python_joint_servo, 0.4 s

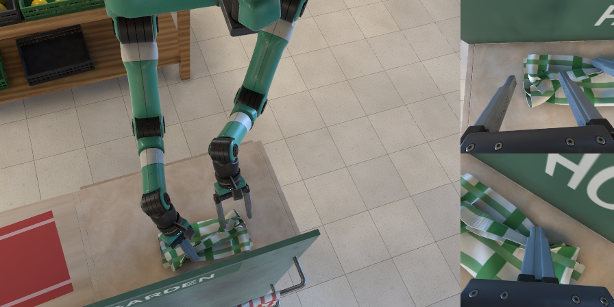R joints 7 22 77 -157 71 -41, 501 -167 1157, 50 31 -81, 53 -84 0, 0. L joints -38 29 89 157 94 40, 442 -27 1240, 53 8 -85, 14 -99 0, 70. Torso joints 621. Base. Camera 810 -250 2488, -41 19 -89, 27 96 8
right.servo_j([0.115, 0.386, 1.346, -2.740, 1.241, -0.715])
right.gripper.move(0.000)
left.servo_j([-0.663, 0.499, 1.554, 2.746, 1.636, 0.692])
left.gripper.move(0.070)
torso.move(0.621)
base.move(0.000, 0.000, 0.000)

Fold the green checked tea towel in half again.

right.servo_j([0.114, 0.386, 1.338, -2.743, 1.236, -0.714])
left.servo_j([-0.664, 0.521, 1.589, 2.742, 1.691, 0.671])
